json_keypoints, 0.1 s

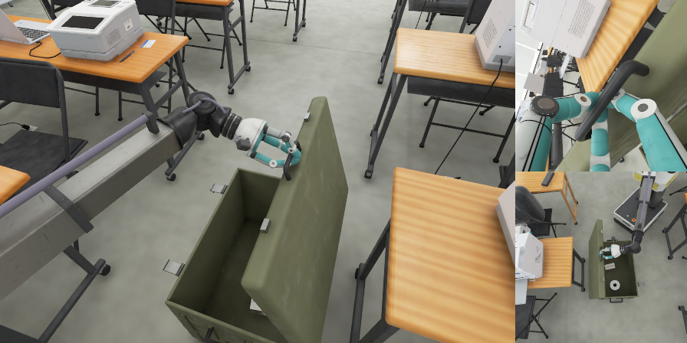R 961 245 870, 66 -67 -33, -23 24 -94, 0, tips 0 -10 143, 5 1 145, -4 0 145. Camera 690 -159 1352, 27 62 -74, 90 -43 -4
{"arm": {"points": [881.1, 325.4, 910.3, 963.1, 242.6, 879.9, 958.5, 247.3, 861.0], "thumb": [0.0, -9.6, 142.9], "index": [5.0, 0.6, 145.1], "middle": [-4.1, 0.5, 145.3]}}

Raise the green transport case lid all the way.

{"arm": {"points": [880.8, 325.7, 914.3, 967.4, 238.8, 902.3, 954.4, 252.0, 848.3], "thumb": [0.0, 10.9, 128.4], "index": [-29.5, -17.0, 111.9], "middle": [30.8, -17.5, 110.3]}}
